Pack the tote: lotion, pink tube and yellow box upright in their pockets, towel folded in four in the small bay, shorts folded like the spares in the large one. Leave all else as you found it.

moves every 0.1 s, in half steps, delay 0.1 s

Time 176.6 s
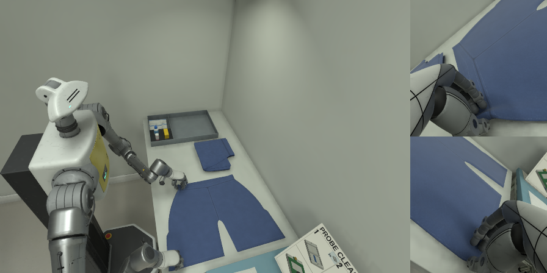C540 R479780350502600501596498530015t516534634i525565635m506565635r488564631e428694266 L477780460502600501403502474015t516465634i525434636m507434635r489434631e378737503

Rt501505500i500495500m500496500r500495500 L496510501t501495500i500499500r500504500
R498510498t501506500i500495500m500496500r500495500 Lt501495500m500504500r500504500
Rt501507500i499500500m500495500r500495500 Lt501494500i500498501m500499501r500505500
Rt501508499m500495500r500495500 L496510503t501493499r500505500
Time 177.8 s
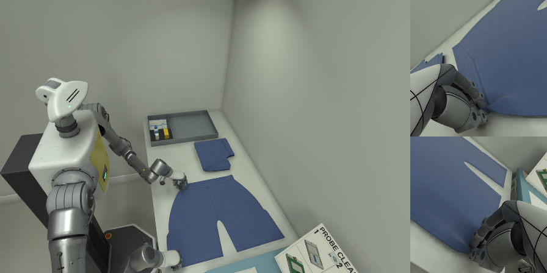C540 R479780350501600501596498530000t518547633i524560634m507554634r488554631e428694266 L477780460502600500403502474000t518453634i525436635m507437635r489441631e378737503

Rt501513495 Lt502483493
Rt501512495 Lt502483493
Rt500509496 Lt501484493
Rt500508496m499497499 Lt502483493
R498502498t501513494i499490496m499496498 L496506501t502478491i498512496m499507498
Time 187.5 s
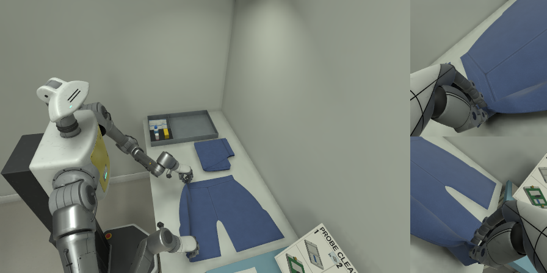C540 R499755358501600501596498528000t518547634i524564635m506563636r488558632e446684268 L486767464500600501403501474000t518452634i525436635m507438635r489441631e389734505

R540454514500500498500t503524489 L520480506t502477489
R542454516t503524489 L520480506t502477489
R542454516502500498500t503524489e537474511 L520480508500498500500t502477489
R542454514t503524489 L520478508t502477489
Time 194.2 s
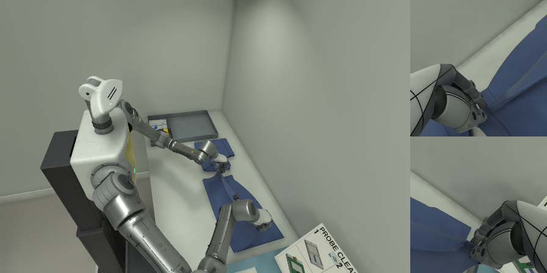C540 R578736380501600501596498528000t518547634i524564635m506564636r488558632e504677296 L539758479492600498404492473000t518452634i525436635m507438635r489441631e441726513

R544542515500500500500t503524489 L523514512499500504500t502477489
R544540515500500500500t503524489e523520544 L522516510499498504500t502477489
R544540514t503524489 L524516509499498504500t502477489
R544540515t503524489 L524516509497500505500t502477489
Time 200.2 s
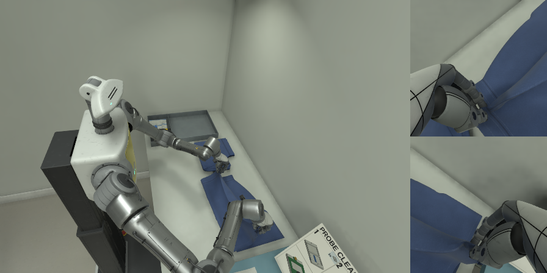C540 R579744381484599495595516528000t518547634i524564635m506563636r488558632e509677302 L538758479477597493407476473000t518452634i525436635m507438635r489441631e446724512

R546542513t503524489 L529522510499500504500t502477489
R544542515501500496500t503524489 L531522510498500502500t502477489
R542542516501500494500t503524489 L529524510498500502500t502477489
R542540514t503524489 L527524511499500504500t502477489
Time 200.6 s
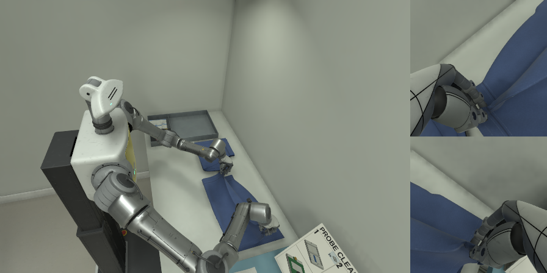C540 R589754384485599496595515528000t518547634i524564635m506563636r488558632e513682311 L544764481474596492408473473000t518452634i525436635m507438635r489441631e451722510

R544542514501500496500t503524489 L527524511499500504500t502477489
R546544515501500496500t503524489 L527522511498500502500t502477489
R544544515501500494500t503524489 L527524511498500502500t502477489
R544542515501498494500t503524489 L526524509499498504500t502477489
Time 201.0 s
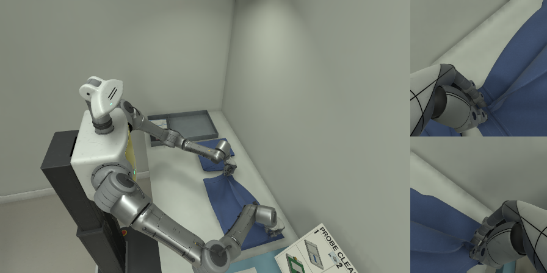C540 R599763387487599496595514529000t518547634i524564635m506563636r488558632e516687322 L550769483470595491409469474000t518452634i525436635m507438635r489441631e457720508

R546542515501498494500t503524489 L526522507499498504500t502477489
R546540513t503524489 L526522507499500504500t502477489
R528526508t503524489 L518514507t502477489
R509508502t503524489 Lt502477489
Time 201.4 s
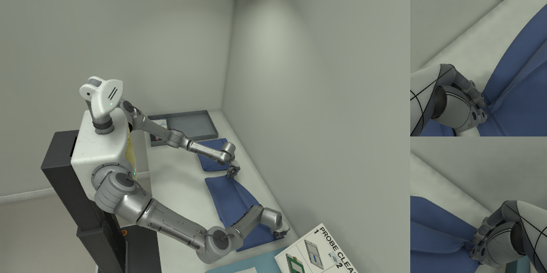C540 R610773390489599497595512530000t518547634i524564635m506563636r488558632e519692338 L557775485466593490410464474000t518452634i525436635m507439635r489441631e464716504

R498498498t503524489 Lt502477489
R496496499501500496500t503524489 Lt502477489
Rt503524489 L498498500t502477489
Rt503524489 Lt502477489
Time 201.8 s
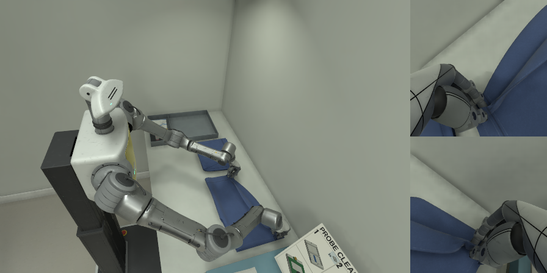C540 R610773390491600497595510530000t518547634i524564635m506563636r488558632e518692338 L557775484467594490410465474000t518452634i525436635m507438635r489441631e464716504

Rt503524489 Lt502477489
Rt503524489 Lt502477489
Rt503524489 Lt502477489
Rt503524489 Lt502477489
Rt503524489 Lt502477489
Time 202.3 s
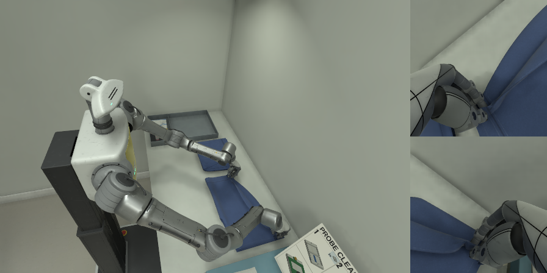C540 R610773390491600497595510530000t518547634i524564635m506563636r488558632e518693338 L557775485467594490410465474000t518452634i525436635m507438635r489441631e464716504

Rt503524489 Lt502477489
Rt503524489 Lt502477489
Rt503524489 Lt502477489
Rt503524489 Lt502477489
Rt503524489 Lt502478489
R500498500t501517492i499491497m500495497r500503500 L500498500501500496500t501485493i499509497m499502499r500497500
R502500502501500496500t499497498i500502499m501504499r500509500 L502498502502500491500t498504499i500499499m500494500r500490500
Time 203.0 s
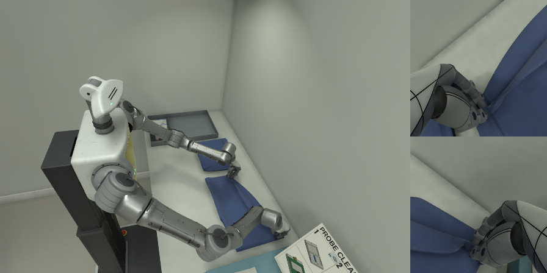C540 R610773390491600497595510530000t518547634i524564635m506563636r488559632e518693338 L557775485467594490410466474000t518452633i525436635m507439635r489441631e464716504

R505500503503500493500t497481500i501511501m501512500r500514500 L505498503503500485500t497519501i500489501m500486501r500489500
R507500503502500491500t496477501i501513501m500513500r500510499 L507498505504500481500t496523501i500487501m500486501r500486500
R509500502502502489500t497481501i501510501m500509500r500510500 L509500504506500480500t497520501r500490500
R511500504503502487500t499492500i500504500m500503500 L509500504508500478500t499508500m500497500
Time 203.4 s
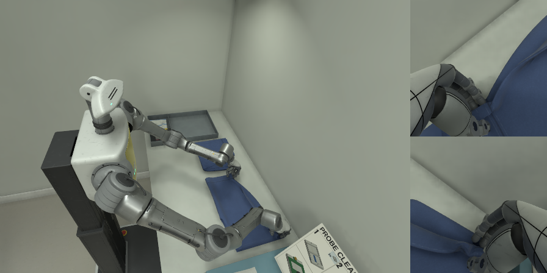C540 R612774390495600499595505530031t515528634i525575635m506576635r488572631e518694339 L559775485478597493407477473031t515472634i525425636m507424635r489426631e461718505

R511500506503500487500t500499500 L511500504507500476500t500501500
R511502506504500489500 L509502504505500476500
R505502503502500491500 L507500503503500483500
R500500502
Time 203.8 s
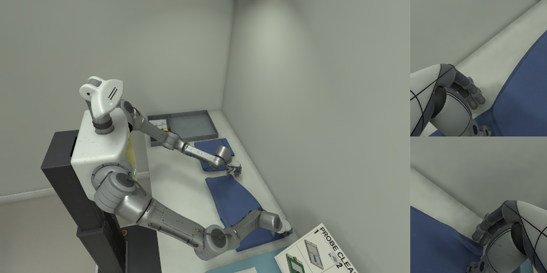C540 R616775391503600501596496529037t514525634i525577635m507577635r488577632e516696340 L563776486493600498404493472036t514475634i525423636m507423635r489423631e456721505

hold
hold
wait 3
R496494499
hold
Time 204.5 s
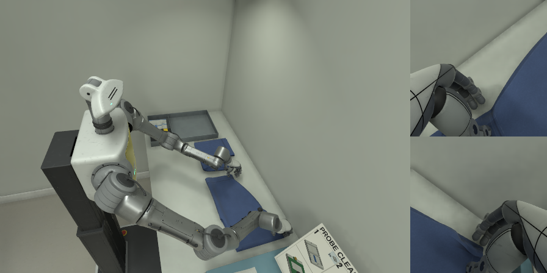C540 R616775391505600501596495529036t514525634i525577635m507577635r488577632e516697340 L563776486495600498404495472036t514475634i525423636m507423635r489423631e455722505

R496496499
hold
hold
R496500499503500495500t500501500i500499500m500499500r500498500 L496492501502502500500
R495502497504500489500t501505500i500495500m500496500r500495500e491510496 L496486501502504498500e504490509
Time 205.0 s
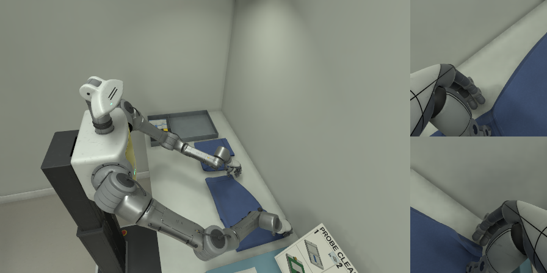C540 R616775391505600502595495529036t514525634i525577635m507577635r488577632e515698339 L563776486495600498404495472036t514475634i525423636m507423635r489423631e455722505

R495504495503500487500i500492500m500492500r500494500 L498480502502506498500
R497504496503500487500t501505500i500495500m500495500r500494500 L498476502500506498500
R508502500504500489500t501504500i500495500m500495500r500495500 L498474502499508496500
R517500505504500491500t501504500i500496500m500496500 L499474504501510496500
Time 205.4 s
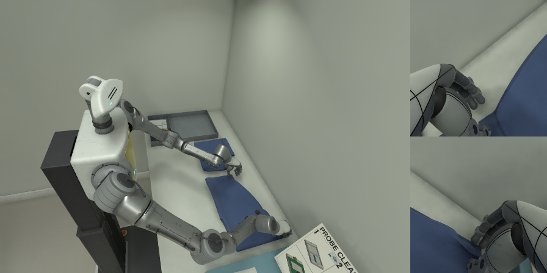C540 R616776390514599504595486529024t515531634i525570635m506570635r488570632e513701338 L563771487497600499403496476036t514475634i525423636m507423635r489423631e454720509

R524498507504500491500t500501500i500499500m500499500r500498500 L501472506501510496500
R524500507502500489500t500506499i499496499m500498499r500495500 L502472508501512496500
R524500505502500489500t500501500i500499500m500499500r500500499 L501480506500514498500
R522494506502500491500t500502500i500499500r500499500 L501488504500514500500
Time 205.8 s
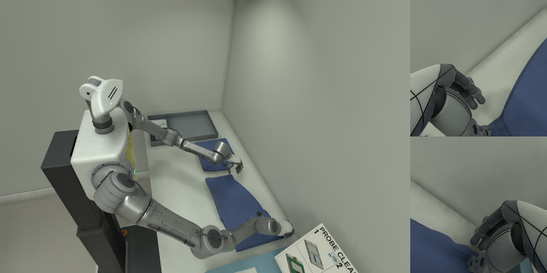C540 R622776391519598506594480529018t516534634i525567635m506568635r488566632e513702344 L564767488500600500401500483036t514475634i525423636m507423635r489423631e454719511

R513468505501504494500t500507498i500496499m500498499r500497500 L500490502500514500500
R503446505499508496500t500499500i500501500m500500501r500501500 L499492504500514498500
R496456501m500501501 L498492502500510498500
R494482501502502500500t499496501
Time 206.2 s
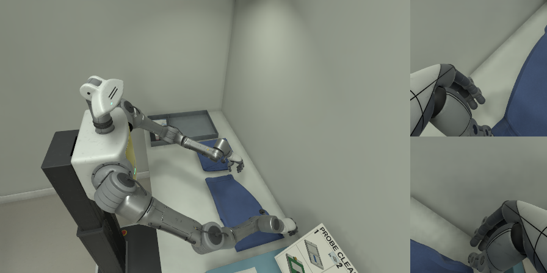C540 R626769393524597506593475526013t516537633i525565635m506566635r488565631e514701344 L564765489500600500400500495036t514475634i525423636m507423635r489423631e454717515

hold
R498498500m500500499
hold
hold
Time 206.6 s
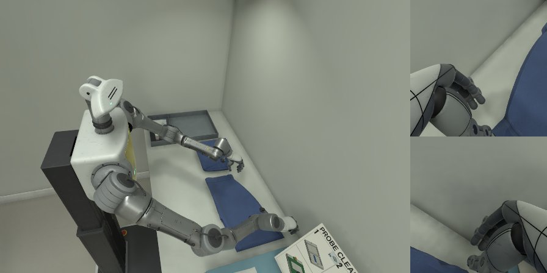C540 R626769393524597507594475525017t516534634i525567635m506567635r488567631e514701344 L564765489500600500400500496036t514475634i525423636m507423635r489423631e454717515

hold
L498498498
L498498498
R496498501
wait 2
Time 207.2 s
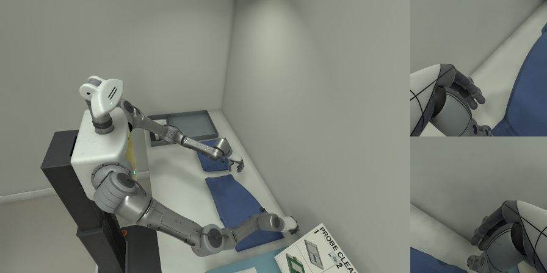C540 R626769393524597507594475525017t516534634i525567635m506567635r488567631e514701344 L564764488500600500400500496036t514475634i525423636m507423635r489423631e454717515

R485490507498504502500t499496500i500504500m500504500r500505500 L498496500500506500500t500503500i500498500m500497500r500497500
R473484518499506504500t499492500i500508500m500508500r500508500 L500494502500512500500t499506500i500494500m500494500r500494500
R462478526497508507500t498490500i500510500m500510500r500510500 L501492504500516500500t499509500i500491500m500491500r500491500
R455476532498508511500t498489500i500511500m500511500r500510500 L499492506498516500500t499507500
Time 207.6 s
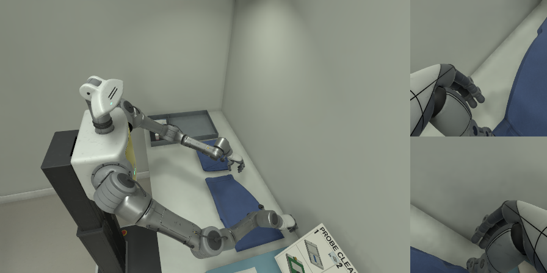C540 R622767395522597506595477522028t515529634i525573635m506573635r488573631e513702342 L565764488500600500400500501045t514479634i525419636m507419635r489418631e455716516

R448472537498510511500t498489500i500511500m500511500r500511500e504494491 L499492504498516500500
R441472543498510511500t499491500i500509500m500509500r500509500 L501494504500516498500
R435474550498510513500 L501494504500516498500
R425478554498512513500 L501492504500516500500
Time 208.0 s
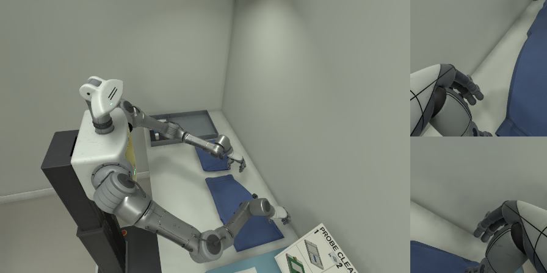C540 R611762403515599503598484516054t513516634i525586635m507586635r488586631e512702338 L565763490501600500401501514055t513485634i525414636m507413635r489413631e455713520

R420482557498518511500 L501492504500516500500
R418486556498522509500 L501494504500516500500
R418492556499522506500e489522537 L501494504500516500500
R418498556499522506500 L500492502498514498500
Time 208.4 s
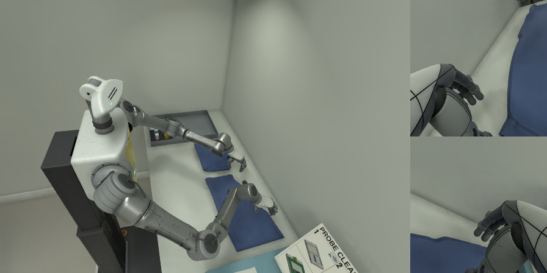C540 R594758415509600501600491502056t513515634i525587635m507587635r488587631e510706341 L566762490500600500403500525055t513485634i525414636m507413635r489413631e457710523

R417500554499520504500 L500492502498514498500
R417500554499520504500 L501494504500516500500
R418502556499518504500 L501494504500516500500
R416502556501518504500e479524557 L500492502500516500500
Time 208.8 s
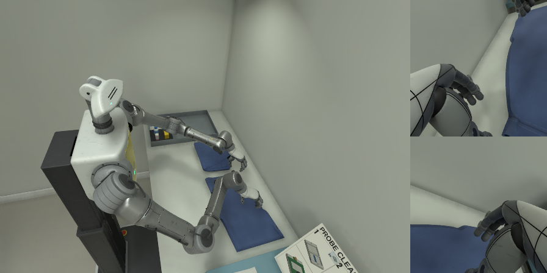C540 R577758426507600500599493487056t513515634i525587635m507587635r488587631e506712349 L566761491501600499407501536055t513485634i525414636m507413635r489413631e458706525

R417502554501520504500e478522560 L500494502500514500500
R419502553499520504500e476520564 L500494502500512500500
R421504551499518504500 L500494502500512500500
R424504548499516504500 L500494502500512500500
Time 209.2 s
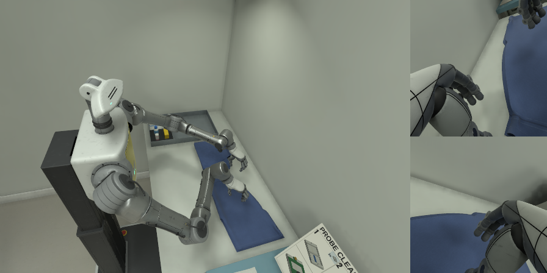C540 R560759438505600500596496473056t513515634i525587635m507587635r488587631e500718361 L567760492501600499411501546055t513485634i525414636m507413635r489413631e460703526

R430502545499516504500 L498496500500510500500
R439498539498514502500 L498496498500508500500
R449496531500512502500 L500496500500506500500
R458496525500510502500 L500496500500506500500
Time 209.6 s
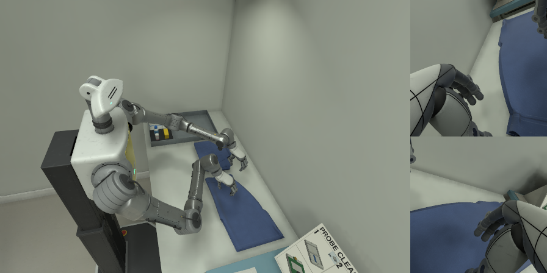C540 R546759447503600499593497462056t513515634i525587635m507587635r488587631e494722372 L567760493501600499415501552055t513485634i525414636m507413635r489413631e461701527

R467498519500506502500
R476498513500504502500e496498519 L500496498500504500500
R487498505
hold
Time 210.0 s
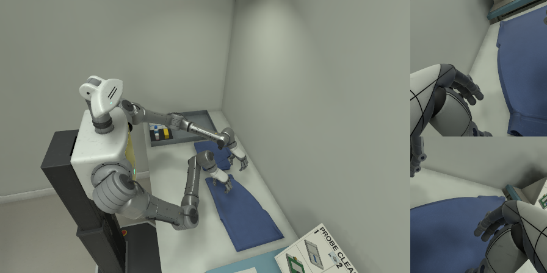C540 R540759451502600500591498458056t513515634i525587635m507587635r488587631e490723378 L568760493501600499416501555055t513485634i525414636m507413635r489413631e462700527

hold
L497498496
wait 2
R499500496
R501500496 L499498496
hold
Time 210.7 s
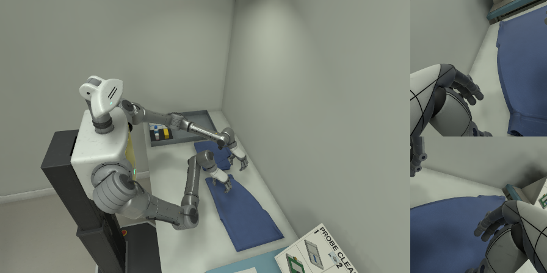C540 R540759451501600500591499458056t513515634i525587635m507587635r488587631e490723378 L567760493501600499416501555055t513485634i525414636m507413635r489413631e462700527

hold
L497498496
hold
B500502497
B501508489
B501516477
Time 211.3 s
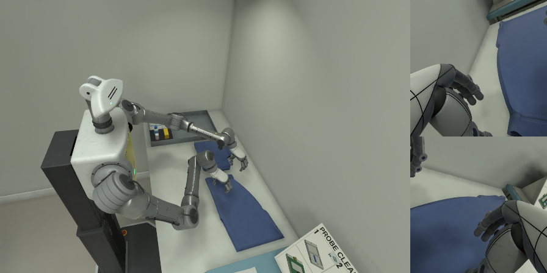C540 R540759451501600500591499458056t513515634i525587635m507587635r488587631e490723378 L568760492501600499417501555055t513485634i525414636m507413635r489413631e462700527

B502524465
B503532454
B504539444
B504545435
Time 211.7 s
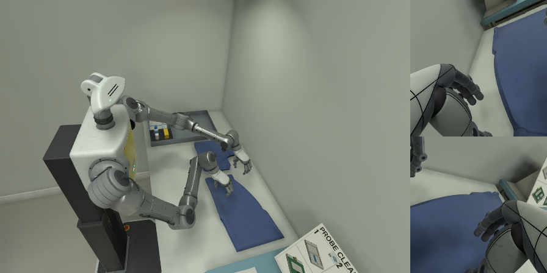C540 R543759445501600500585499447056t513515634i525587635m507587635r488587631e483723379 L575760483501600499424501565055t513485634i525414636m507413635r489413631e477700531

B505549429
B506551424
B506553422
B506553422
